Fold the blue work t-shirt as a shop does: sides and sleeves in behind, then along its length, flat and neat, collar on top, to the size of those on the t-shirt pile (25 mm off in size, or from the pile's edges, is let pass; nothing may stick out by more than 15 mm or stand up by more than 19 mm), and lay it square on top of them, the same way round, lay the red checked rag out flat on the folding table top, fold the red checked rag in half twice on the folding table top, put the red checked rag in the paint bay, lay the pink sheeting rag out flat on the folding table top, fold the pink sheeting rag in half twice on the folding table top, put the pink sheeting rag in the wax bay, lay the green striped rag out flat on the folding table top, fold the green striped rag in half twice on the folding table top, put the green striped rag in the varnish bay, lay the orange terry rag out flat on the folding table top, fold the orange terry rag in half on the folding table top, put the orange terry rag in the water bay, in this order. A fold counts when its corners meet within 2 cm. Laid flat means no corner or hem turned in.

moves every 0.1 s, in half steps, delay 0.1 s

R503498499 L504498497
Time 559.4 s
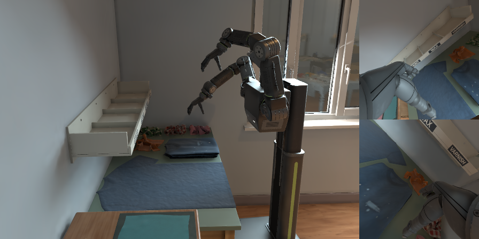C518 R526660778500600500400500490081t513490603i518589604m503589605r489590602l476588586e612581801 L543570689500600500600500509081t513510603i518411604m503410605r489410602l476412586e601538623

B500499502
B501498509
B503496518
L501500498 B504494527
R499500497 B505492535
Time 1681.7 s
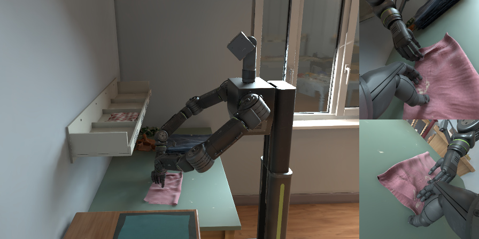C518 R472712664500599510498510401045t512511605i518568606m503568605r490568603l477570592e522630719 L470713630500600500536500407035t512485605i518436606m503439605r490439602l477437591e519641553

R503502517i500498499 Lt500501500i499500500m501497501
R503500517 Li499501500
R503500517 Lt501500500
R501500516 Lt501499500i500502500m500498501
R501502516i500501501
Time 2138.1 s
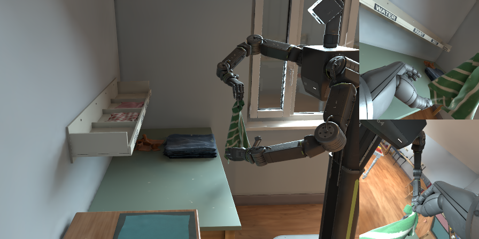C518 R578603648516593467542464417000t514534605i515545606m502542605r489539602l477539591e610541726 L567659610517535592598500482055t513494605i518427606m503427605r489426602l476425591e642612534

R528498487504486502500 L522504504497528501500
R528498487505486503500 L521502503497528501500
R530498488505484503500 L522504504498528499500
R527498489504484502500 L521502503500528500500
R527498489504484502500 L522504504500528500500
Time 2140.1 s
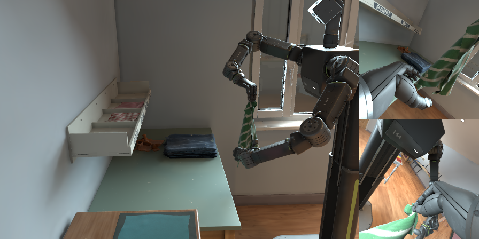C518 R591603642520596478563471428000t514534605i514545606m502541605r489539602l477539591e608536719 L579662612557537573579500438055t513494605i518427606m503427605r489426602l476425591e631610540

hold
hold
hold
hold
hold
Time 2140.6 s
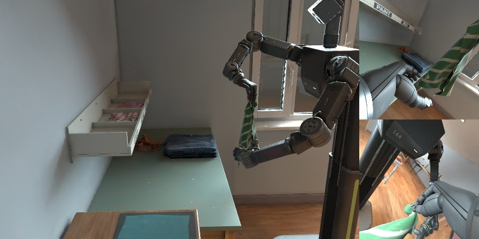C518 R591603642520596478563471428000t514534605i514545606m502541605r489539602l477539591e608536719 L579662612557537573579500438055t513494605i518427606m503427605r489426602l476425591e631610540

hold
hold
hold
hold
hold
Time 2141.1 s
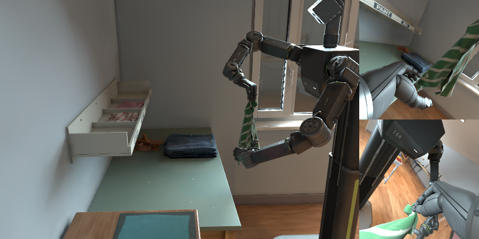C518 R591603642520596478563471428000t514534605i514545606m502541605r489539602l477539591e608536719 L579662612557537573579500438055t513494605i518427606m503427605r489426602l476425591e631610540

hold
hold
hold
hold
hold
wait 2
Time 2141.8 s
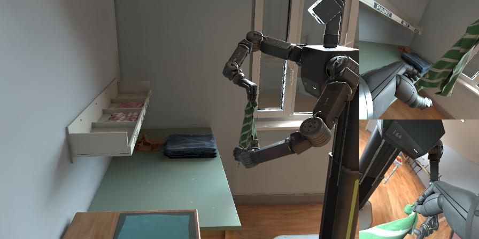C518 R591603642520596478563471428000t514534605i514545606m502541605r489539602l477539591e608536719 L579662612557537573579500438055t513494605i518427606m503427605r489426602l476425591e631610540

hold
hold
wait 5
L503502504t500496500i500502500m500504500r500504500l500505500
L506504507501502498500t500495500i500503500m500505500r500505500
L509508513r500505500
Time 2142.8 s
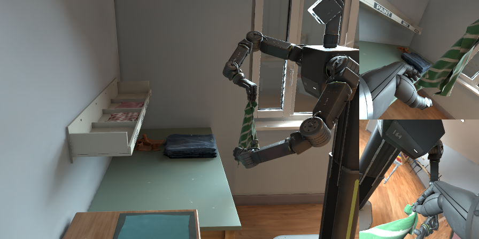C518 R591603642520596478563471428000t514534605i514545606m502541605r489539602l477539591e608536719 L579663613557537573579500438050t513492605i518428606m503430605r490429602l477429592e630610540

L511510518504502497500i500503500l500501500
L513516524504502495500t499500500i500499500
L513518528507504494500t500494500i500502500m500502500
L514520531507504494500t500499500m500501500
L514518531506504496500t500495500m500501500
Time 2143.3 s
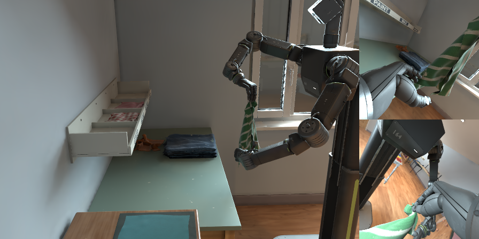C518 R591603642520596478563471428000t514534605i514545606m502541605r489539602l477539591e608536719 L581665617560533573577500437044t513488605i518430606m503433605r490432602l477430592e630613546

L514518531504504495500t500502500i500502500m500499500
L516518532504506495500
L516522532505504494500
L515522534507504494500
L515522534507504494500
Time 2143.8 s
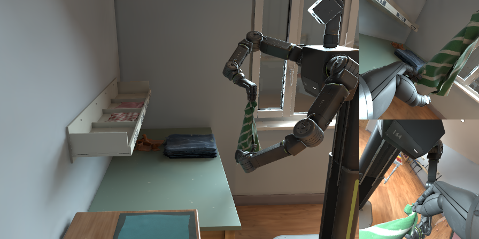C518 R591603642520596478563471428000t514534605i514545606m502541605r489539602l477539591e608536719 L583670623563528572575499434044t513488605i518433606m503432605r490432602l477430592e628616554

L515520534507504494500
L514520531504504495500
L513518528504504497500
L511512523504504497500
L508508515
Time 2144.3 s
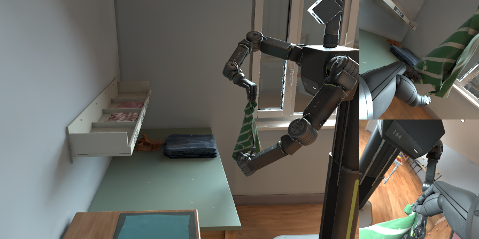C518 R591603643520596478563471428000t514534605i514545606m502541605r489539602l477539591e608536719 L586674630566522572573500432044t513489605i518433606m503432605r490432602l477430592e627618565

hold
hold
hold
hold
hold
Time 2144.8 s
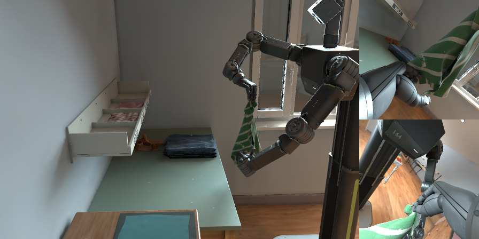C518 R591603643520596478563471428000t514534605i514545606m502541605r489539602l477539591e608536719 L586675631567521571573500431044t513489605i518433606m503432605r490432602l477430592e626618567

hold
hold
hold
hold
hold
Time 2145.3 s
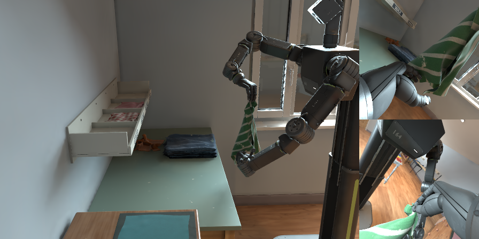C518 R591603643520596478563471428000t514534605i514545606m502541605r489539602l477539591e608536719 L586675631567521571573500431044t513489605i518433606m503432605r490432602l477430592e626618567

hold
hold
hold
hold
hold
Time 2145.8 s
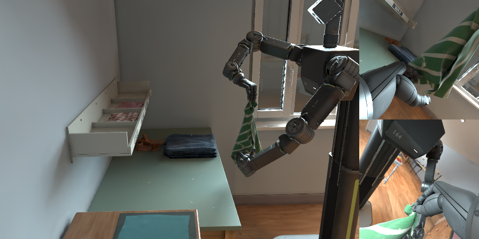C518 R591603643520596478563471428000t514534605i514545606m502541605r489539602l477539591e608536719 L586675631567521571573500431044t513489605i518433606m503432605r490432602l477430592e626618567

hold
L505498503
L507498503
L510500507
L514500509
L518500513
L520500514
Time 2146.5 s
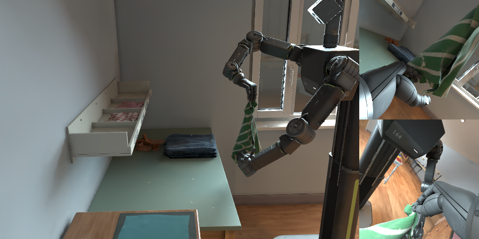C518 R591603643520596478563471428000t514534605i514545606m502541605r489539602l477539591e608536719 L588675633567521571573500431044t513489605i518433606m503432605r490432602l477430592e627619566

L521500516
L521502516
L523502517
L523502517
L522500515
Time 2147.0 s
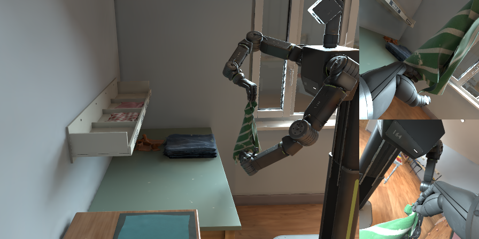C518 R591603643520596478563471428000t514534605i514545606m502541605r489539602l477539591e608536719 L592676637567521571573500431044t513489605i518433606m503432605r490432602l477430592e630620564

L518500513
L514502509
L510502507
hold
hold
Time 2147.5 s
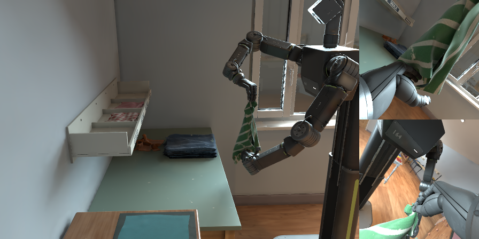C518 R591603643520596478563471428000t514534605i514545606m502541605r489539602l477539591e608536719 L594676639567521571573500431044t513489605i518433606m503432605r490432602l477430592e631621564

hold
hold
hold
hold
hold
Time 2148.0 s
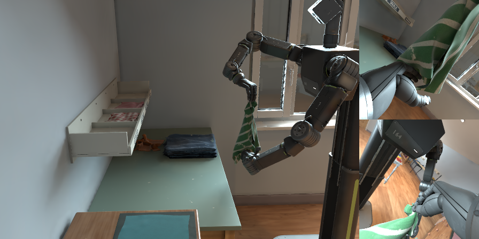C518 R591603643520596478563471428000t514534605i514545606m502541605r489539602l477539591e608536719 L594676639567521571573500431044t513489605i518433606m503432605r490432602l477430592e631621564

hold
hold
hold
hold
hold
hold
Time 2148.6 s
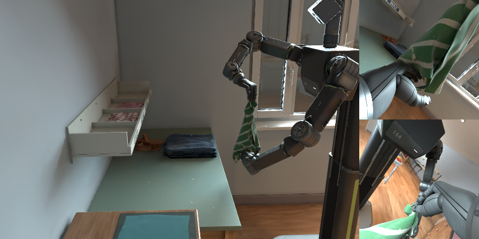C518 R591603643520596478563471428000t514534605i514545606m502541605r489539602l477539591e608536719 L594676639567521571573500431044t513489605i518433606m503432605r490432602l477430592e631621564

hold
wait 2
L504494497
L504490495
L503488493
L503486493
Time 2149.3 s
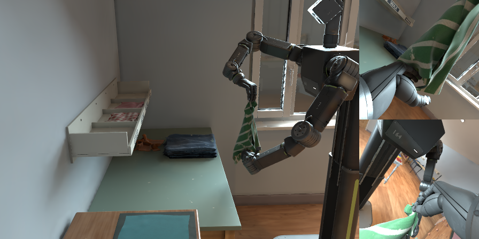C518 R591603643520596478563471428000t514534605i514545606m502541605r489539602l477539591e608536719 L594675638567521571573500431044t513489605i518433606m503432605r490432602l477430592e632621562

hold
hold
hold
hold
hold
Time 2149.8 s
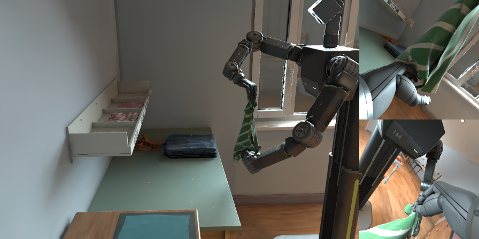C518 R591603643520596478563471428000t514534605i514545606m502541605r489539602l477539591e608536719 L594674637567521571573500431044t513489605i518433606m503432605r490432602l477430592e632621561

Lt500499500i500501500m500501500l500501500
Lt500495500i500506500m500505500r500505500l500505500
hold
Lt500495500i500506500m500505500r500505500l500505500
Lt500495500i500507500m500505500r500505500l500505500
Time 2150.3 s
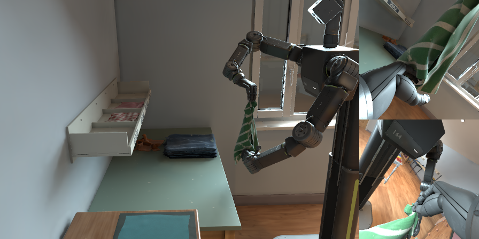C518 R591603643520596478563471428000t514534605i514545606m502541605r489539602l477539591e608536719 L594674637567521571573500431034t513484605i518438606m503437605r490437602l476435592e632621561

Lt500495500i500507500m500505500r500505500l500505500
Lt500495500i500507500m500505500r500505500l500505500
Lt500495500i500507500m500505500r500505500l500505500
Lt500495500i500507500m500505500r500505500l500505500
Lt500495499i500507499m500505500r500505500l501505500
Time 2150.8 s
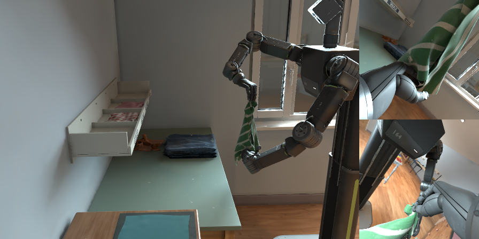C518 R591603643520596478563471428000t514534605i514545606m502541605r489539602l477539591e608536719 L594674638567521571573500431018t513477605i518449606m503444605r490444602l476443592e632621561

Lt500494500i500508499m500505500r500505500l501505500
Li500507500m500505500r500505500l500505500
Lt500496500i500505500m500505500r500505500l500505500
Lt500495500i500506499m500505500r500505500l500505500
Lt500494500i500505498m500505500r500506500l500505500
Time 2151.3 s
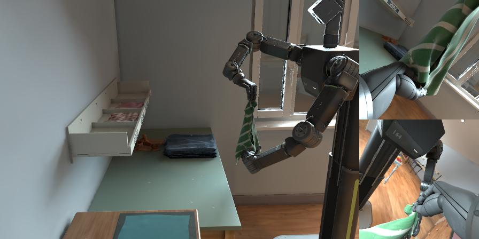C518 R591603643520596478563471428000t514534605i514545606m502541605r489539602l477539591e608536719 L594674637567521571573500431002t513470605i518458605m503453605r490452602l477451592e632621561

Lm500505500r500506500l500505500
Lt500493500m500506500r500506500l500505500
Lt500491499m500506499r500506500l500505500
Lt500496499m500507499l500505500
Lt500488496m500504498
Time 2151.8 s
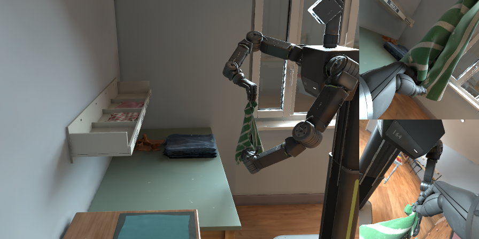C518 R591603643520596478563471428000t514534605i514545606m502541605r489539602l477539591e608536719 L594674637567521571573500431000t513469606i518457606m503458607r489461603l476459592e632621561

Lt501480493i498508497m501505497
Lt502472489i498512495m501506496
Lt503472489i498513495m501507496
hold
hold
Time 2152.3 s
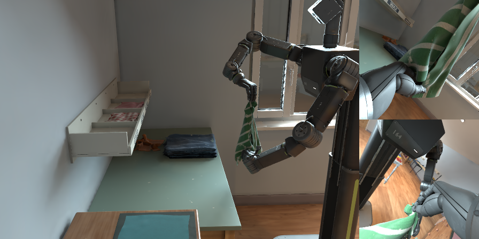C518 R591603643520596478563471428000t514534605i514545606m502541605r489539602l477539591e608536719 L594674637567521571573500431000t512467606i514456606m504457606r489461603l476460592e632621561

hold
hold
hold
hold
hold
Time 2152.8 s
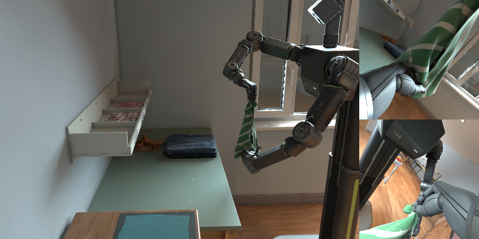C518 R591603643520596478563471428000t514534605i514545606m502541605r489539602l477539591e608536719 L594674637567521571573500431000t512467606i514456606m504457606r489461603l476460592e632621561

hold
hold
hold
hold
hold
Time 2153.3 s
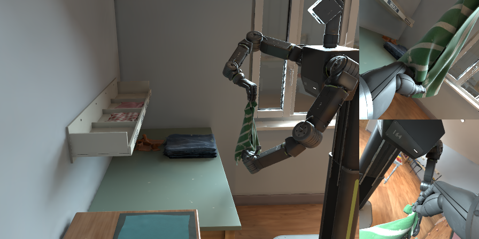C518 R591603643520596478563471428000t514534605i514545606m502541605r489539602l477539591e608536719 L594674637567521571573500431000t512467606i514456606m504457606r489461603l476460592e632621561

hold
hold
hold
hold
hold
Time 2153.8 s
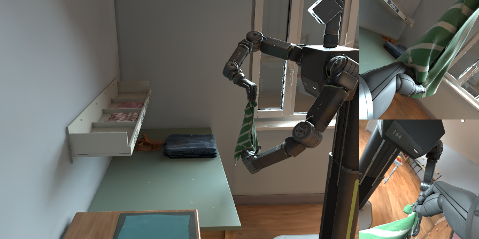C518 R591603643520596478563471428000t514534605i514545606m502541605r489539602l477539591e608536719 L594674637567521571573500431000t512467606i514456606m504457606r489461603l476460592e632621561

hold
hold
hold
hold
hold
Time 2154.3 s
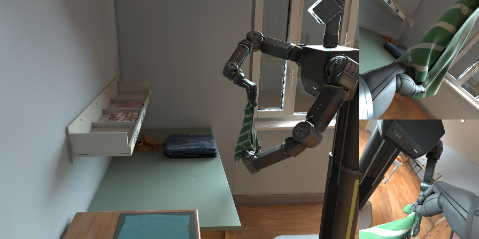C518 R591603643520596478563471428000t514534605i514545606m502541605r489539602l477539591e608536719 L594674637567521571573500431000t512467606i514456606m504457606r489461603l476460592e632621561

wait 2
R502498501499504502500 L502498496500498500500
R502500501501508503500 L501496494499494502500
R500500504501514503500 L500496487499488502500
R499500506502520501500e512504521 L498494481498484504500
R498500508502528501500e516512532 L497492474496478505500
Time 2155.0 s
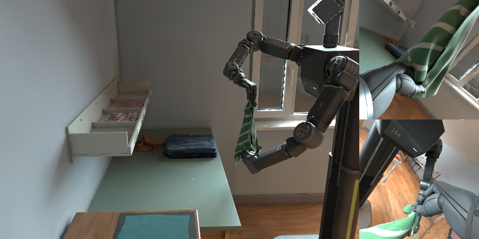C518 R591603643517596478560472425000t514534605i514545606m502541605r489539602l477539591e609535721 L594674636564522574576500434000t512467606i514456606m504457606r489461603l476460592e634621557

R497502507504532502500e521510536 L496488471495474506500
R498502510504534502500e523502535 L493486468493472506500
R495502511503536504500 L494486466493472506500
R495502511501536503500e526502534 L493484464491472505500
R496504514501538503500e527508537 L494484462489474506500
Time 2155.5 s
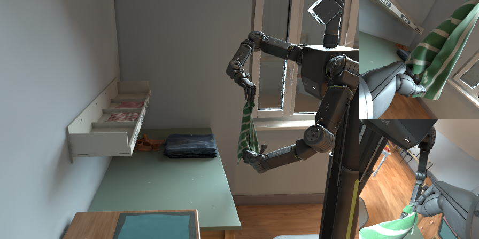C518 R590603645511597476541474413000t514534605i514545606m502541605r489539602l477539591e614536729 L592672630549528583586500449000t512467606i514456606m504457606r490461603l476460592e642620545

R496504514500538500500e526508534 L494482462487474505500
R496504514500538500500 L492480465484474506500
R496504514499536502500 L492478465484474506500
R496504514499536502500e526500525 L493474464481476507500
R496506514499536502500e527508528 L492472461478476505500
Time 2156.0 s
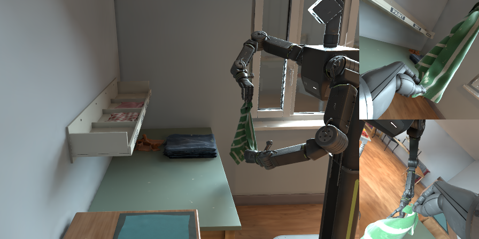C518 R588605648504597474516474405000t514534605i514545606m502542605r489539602l477539591e620536735 L589669623532539587594499466000t512467606i514456606m504458606r490461603l476460592e647615534

R494506513497536501500 L489468462476476504500
R494506513496536500500 L488464464475476506500
R491506514496536500500 L490460464475476506500
R493506514496536500500 L491458463475476506500
R492506516496536500500 L491458463473476505500e452412462
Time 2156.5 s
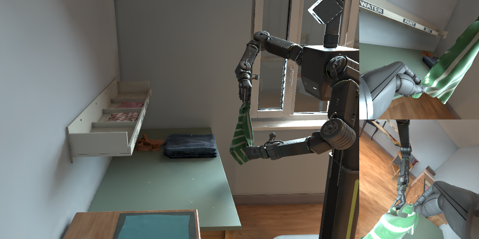C518 R586606651496596472489472405000t513534605i515545606m502542605r489539602l477539591e624537740 L586662614513556582599499485000t512467606i514456606m504458606r490461603l476460592e642601522

R492508516495536502500 L488456464474478503500
R492508516496536503500 L487458465472480503500
R493508514497532501500 L489462471477484502500
R493506510497528501500 L489466475479488501500
R494506508497524501500 L491470481484490501500
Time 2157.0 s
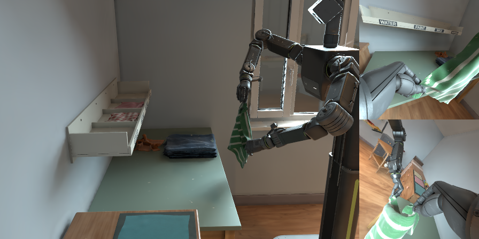C518 R584608653489595471468469410000t513534605i515545606m502542605r489539602l477539591e627534741 L583654608502569573600499498000t512467606i514456606m504458605r489461603l476460592e635587517

R493510510499526502500e503504504 L489466482483490499500
R491514514500530500500e506518511 L485462480481490498500
R490518517500536500500e508530517 L483454479479490497500
R486520520500538500500 L482450478479490497500
R487520518499538502500 L482448478478490496500
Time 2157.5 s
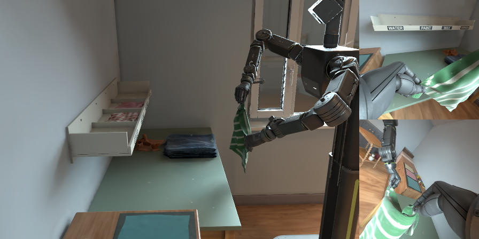C518 R581610656483595473450468419000t513534605i515544606m502542605r489539602l477539591e628537743 L580647603497578563600499506000t512467606i514456606m504458605r489461603l476460592e631577516

R486520516498538504500e506552520 L481450480478490496500
R488520512498538504500e503560517 L482450483477492498500
R486520511496536503500e501564512 L484450488476492500500
R487520509497536501500e498562508 L486450493473496505500
R487520509497536501500e495558502 L488452497472498509500
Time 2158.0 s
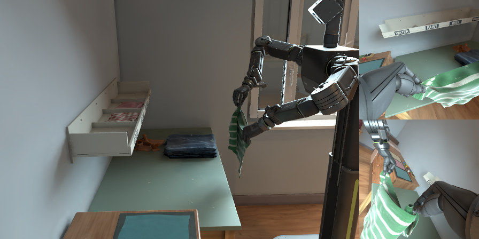C518 R577615659475594477431466436000t512534605i515544606m502542606r489539602l477539591e629549746 L576637598495587549599499513000t512467606i514456606m504458605r490461603l476460592e627567516

R490520507499534502500e488544497 L488456501469502514500
R490518507499532502500 L489460504470504517500
R491516505499530502500 L493466506469506519500
R492516503499526502500 L493470506471508520500e472478522
R494514504499524502500 L496474505471512520500
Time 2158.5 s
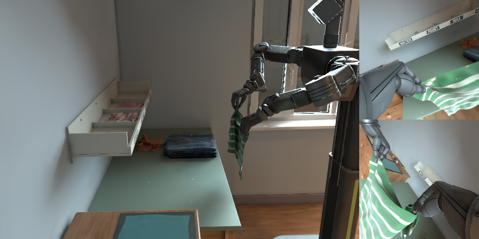C518 R575619660470594483419465454000t512534605i515544606m502543606r489539602l477539591e626556745 L573629598486594530599511510000t512467606i514456606m504458605r489461603l476460592e622562520

R496514503500520500500 L498476504471514520500
R496512503500518500500 L501478503473514520500
R496510500502516501500 L502480501473514520500
R496510500502516501500 L502484501475514519500
R498508499501512498500 L502488501478514518500
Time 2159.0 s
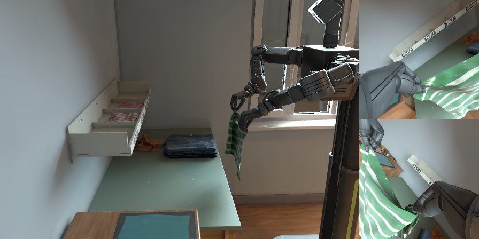C518 R573622661467594487413465465000t512534605i515544606m502543606r489539602l477539591e623559742 L572624598475596513597526497000t512467606i514456606m504458605r489461603l476460592e618560523

R499506502501510498500 L502490501484512515500
R500504500 L504494502488508512500
R502502501500504500500
hold
L503498499499502502500
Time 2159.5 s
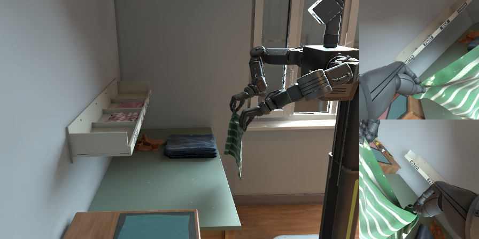C518 R572623661468594489411466470000t512534605i515544606m502543606r489539602l477539591e621560741 L571623598467594505593534488000t512467606i514456606m504458605r489461603l476460592e617560524

L503498499
hold
hold
hold
hold
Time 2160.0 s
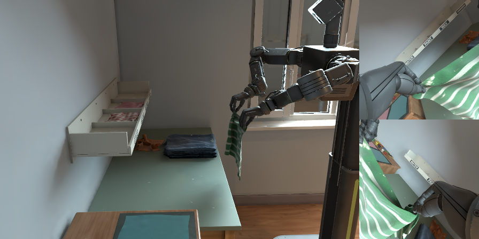C518 R572623661468594489411466471000t512534605i515544606m502543606r489539602l477539591e621560741 L571623598466594505593534487000t512467606i514456606m504458605r489461603l476460592e618560524

hold
hold
hold
hold
hold
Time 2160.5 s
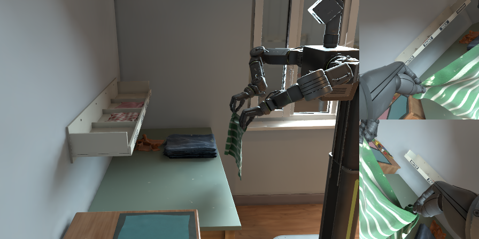C518 R572623661468594489411466471000t512534605i515544606m502543606r489539602l477539591e621560741 L571623598466594505593534487000t512467606i514456606m504458605r489461603l476460592e618560524

hold
hold
hold
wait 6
R503504499 L504506500
R504512500 L507514499498502499500
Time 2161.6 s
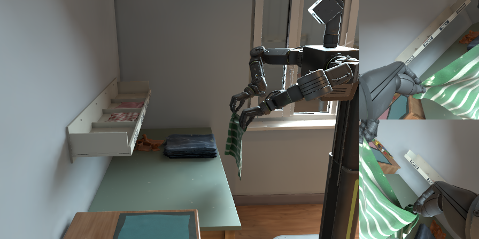C518 R572624661467594489411466470000t512534605i515544606m502543606r489539602l477539591e621560741 L571623598466594505593534487000t512467606i514456606m504458605r489461603l476460592e618560524

R508526502501500498500 L510526498499502497500e496506503
R510538502 L513536495499504497500
R514550502502500496500e492524489 L516550494500506496500
R518558504502500496500e492526489 L518558495500506496500
R520562505503500495500 L519562493498506495500e508540497
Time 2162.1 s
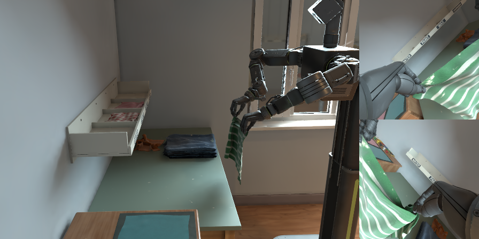C518 R574632662469595490410468470000t512534605i515544606m502543606r489539602l477539591e621564740 L573631597469595505593532484000t512467606i514456606m504458605r489461603l476460592e618563524

R520562505503500495500 L519564493498506495500e511544494
R519562507503500495500 L519564491498508495500
R520564505503500495500 L521564492500508496500
R520564505 L521564492499508497500
R520562505500500496500e511552494 L520564494499506497500
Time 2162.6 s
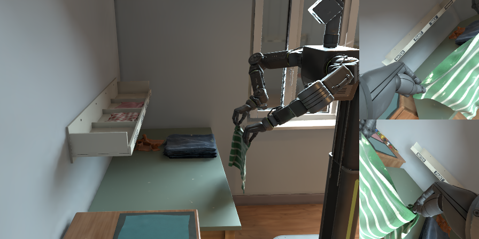C518 R578645663473596492409471470000t512534605i515544606m502543606r489539602l477539591e620571738 L577645596472596506594528479000t512467606i514456606m504458605r489461603l476460592e620572523

R518558504500500496500 L519558493500506496500
R517550506502500496500 L516550494500506496500e514534498
R514540502502500496500 L513536495e516528494
R510528502 L511526496499504497500
R506516501 L507514499
